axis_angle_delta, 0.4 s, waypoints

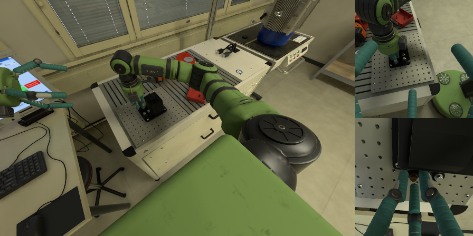R 525 -122 64, 0 0 -100, -78 -63 0, 18. L 465 43 305, -17 -89 -43, -92 -2 39, 102. Camera 107 -43 521, 45 -34 -83, -60 -80 0

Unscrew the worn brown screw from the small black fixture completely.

right position: 0.0 0.0 0.0; rotation: 0.00 0.00 -1.00 38.0
